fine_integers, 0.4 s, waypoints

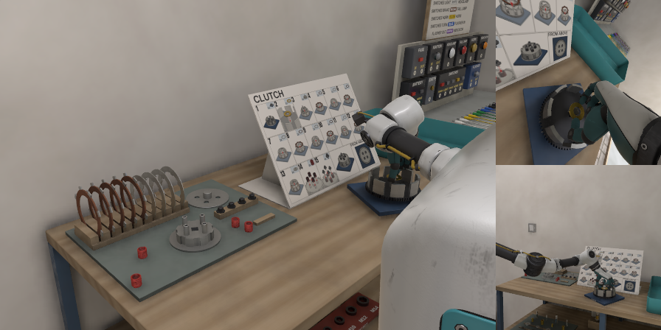R 362 -810 56, 1 0 -100, 12 -99 0, 19, tips 17 23 107, 17 70 108, 6 44 65, -10 42 57, -22 41 52. Base. Camera 31 244 512, 56 -74 -37, -80 -60 -1
36177,-81007,5596,-31316,-1951,-185,1930,1700,2275,10674,1733,6994,10782,621,4416,6467,-1037,4184,5726,-2174,4086,5197,0,0,0

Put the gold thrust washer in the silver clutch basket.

36220,-81025,4487,-31312,-1950,-182,451,1733,2583,10533,1794,6559,10643,618,4414,6510,-1055,4204,5699,-2125,4044,5225,-3,-3,3
